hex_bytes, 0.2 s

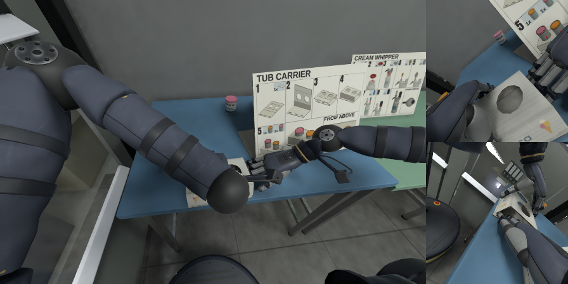R 184 460 259, -11 99 -1, -98 -11 -13, 30, tips 55 104 74, 27 144 97, 5 154 101, -18 145 97, -40 123 85. L 17 408 251, -2 99 14, 16 14 -98, 96, tips 16 23 117, 22 -111 122, 4 -107 125, -12 -103 122, -28 -105 102. Base. Camera 437, 0 71 70, 100 0 0

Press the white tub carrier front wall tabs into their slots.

7FC7F274E9CB7EC806D8B80080080080080080080080080080080080080080080080681E7E88008008000008128127FB7FD7C47E68008008008008008008037F17F3800800800
